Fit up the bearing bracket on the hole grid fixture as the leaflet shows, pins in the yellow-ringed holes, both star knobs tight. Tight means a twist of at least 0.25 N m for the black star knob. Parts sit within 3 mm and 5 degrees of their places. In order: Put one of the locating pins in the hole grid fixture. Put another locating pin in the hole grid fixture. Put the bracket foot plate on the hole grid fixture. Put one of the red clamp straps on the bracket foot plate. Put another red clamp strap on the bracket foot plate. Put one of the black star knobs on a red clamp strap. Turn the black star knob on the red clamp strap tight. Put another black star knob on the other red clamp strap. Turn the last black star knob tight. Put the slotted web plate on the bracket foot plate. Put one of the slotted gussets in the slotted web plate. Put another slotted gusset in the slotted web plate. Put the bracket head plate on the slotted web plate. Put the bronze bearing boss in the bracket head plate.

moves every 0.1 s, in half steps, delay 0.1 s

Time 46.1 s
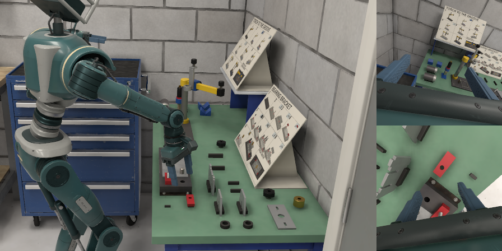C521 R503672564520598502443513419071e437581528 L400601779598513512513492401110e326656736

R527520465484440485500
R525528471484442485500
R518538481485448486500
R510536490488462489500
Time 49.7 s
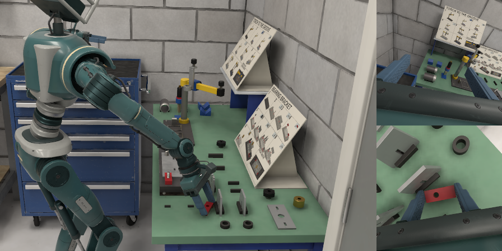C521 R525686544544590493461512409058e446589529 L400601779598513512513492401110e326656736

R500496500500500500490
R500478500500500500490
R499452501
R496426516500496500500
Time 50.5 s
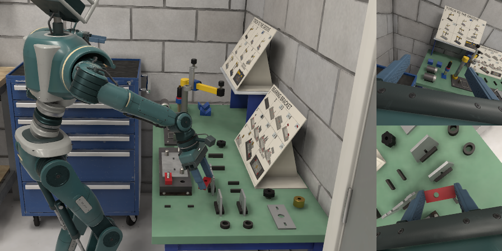C521 R522666554543590495467511406058e438584527 L400601779598513512513492401110e326656736

R473484620496484502500
R471492621496482502500
R468496621496482502500
R468500621497482500500
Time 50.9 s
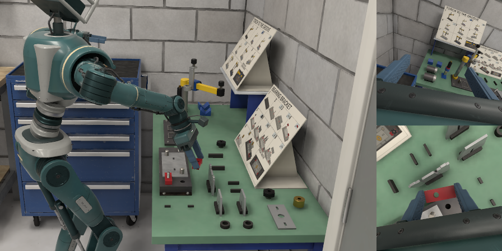C521 R516663576543590497478507403058e444585529 L400601779598513512513492401110e326656736

R471500621497482500500
R471500621496482502500
R470500623496482502500
R468500621499482501500
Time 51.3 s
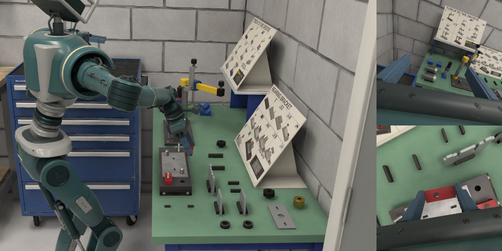C521 R509663605543590500492503400058e460592535 L400601779598513512513492401110e326656736

R470502620499482501500
R472504611497486500500
R475508597499488499500e571536586
R481512573500492500500
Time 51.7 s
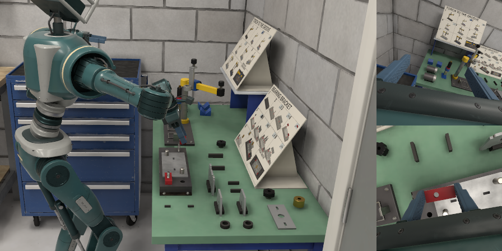C521 R502663630542591503504501400058e480603552 L400601779598513512513492401110e326656736

R489514550500494500500
R492512526
hold
hold
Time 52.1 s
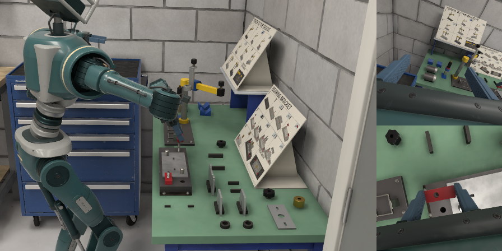C521 R500666639542590504507501400058e487607563 L400601779598513512513492401110e326656736

hold
R500502500
R499506501497498500500
R497510500
R499512499499500501500
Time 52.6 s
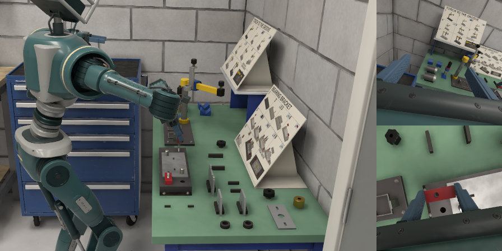C521 R500666639542591504508501400058e487608563 L400601779598513512513492401110e326656736

R500512500
R500512500
R499510501
R500510500
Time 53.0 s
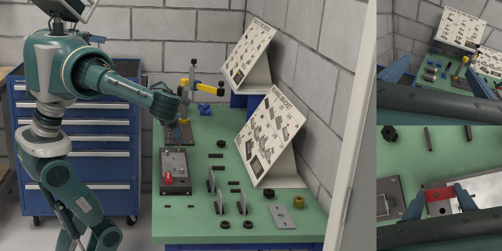C521 R500669639542591503508500400058e487609564 L400601779598513512513492401110e326656736

R500510500
R500512500
R500512500
R500510500
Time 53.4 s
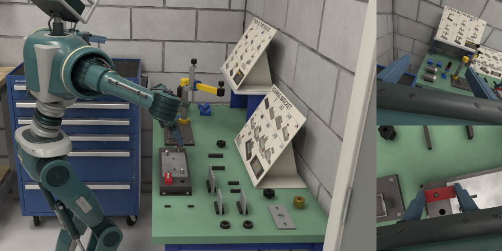C521 R500672639542591503508500400058e487610564 L400601779598513512513492401110e326656736

R500510500
R500512500
R500512500
R500510500
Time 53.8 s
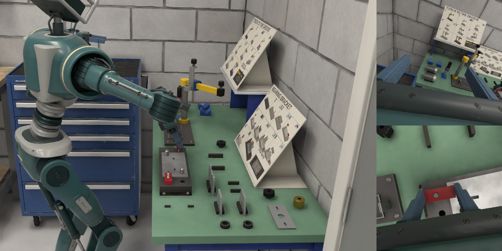C521 R500674639542591503508500400058e487611564 L400601779598513512513492401110e326656736

R500510500
R500512500
R500512500
R500510500
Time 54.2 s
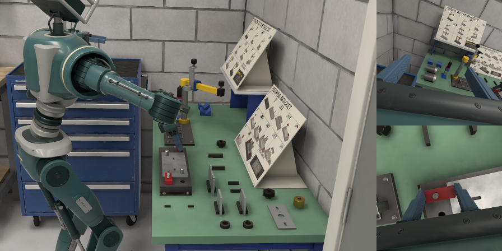C521 R500677639542591503508500400058e487612565 L400601779598513512513492401110e326656736

R500508500
R500508500
hold
hold
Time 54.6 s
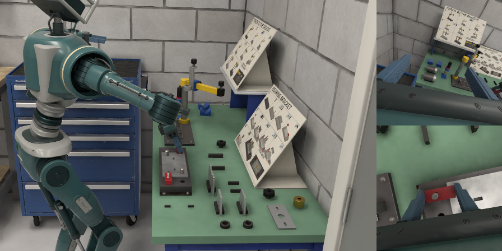C521 R500678639542591503508500400058e487612565 L400601779598513512513492401110e326656736

hold
R500500500500500500500
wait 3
R500500500500500500512
hold
hold
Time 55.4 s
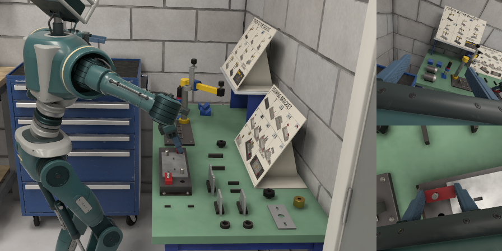C521 R500678639542591503508500400058e487612565 L400601779598513512513492401110e326656736

hold
R500494500
R500476500
R510458507500498503500
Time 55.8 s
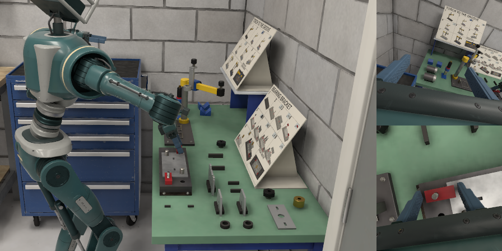C521 R500678639542591503508500400070e487612565 L400601779598513512513492401110e326656736

R535448524499496510500
R562454542495494517500
R581470557494490521500
R590488565495488523500
